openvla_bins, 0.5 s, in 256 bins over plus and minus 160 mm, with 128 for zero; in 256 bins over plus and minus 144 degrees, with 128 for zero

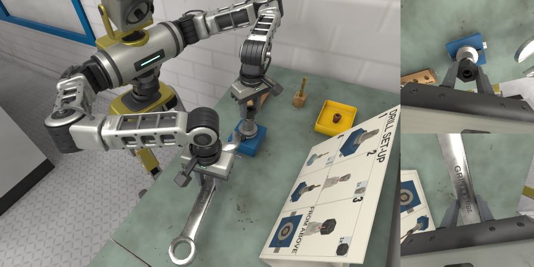R 24 127 644, 9 67 74, -92 -22 31, 37. L 156 -68 803, 9 67 74, -87 41 -26, 36. Base. Camera 713, -9 -67 -74

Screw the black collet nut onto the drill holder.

128 128 128 128 128 128 64 128 128 128 133 164 168 60 128 128 128
